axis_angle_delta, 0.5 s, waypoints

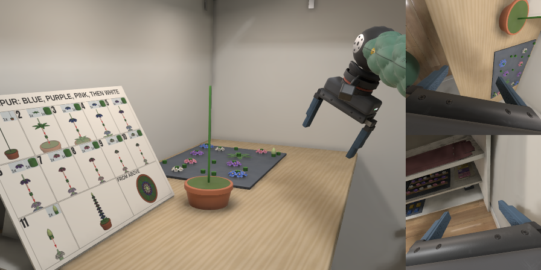R 455 -242 565, 84 0 -54, 0 -100 0, 110. L 644 297 927, 41 -18 -89, 86 -26 44, 110. Base. Camera 492 1173 1082, 46 -87 -18, -88 -47 1

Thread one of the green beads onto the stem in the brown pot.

right position: 0.0 0.0 0.0
left position: 2.8 -9.0 1.6; rotation: 0.55 -0.36 -0.75 31.5
base: 0.0 0.0 0.0
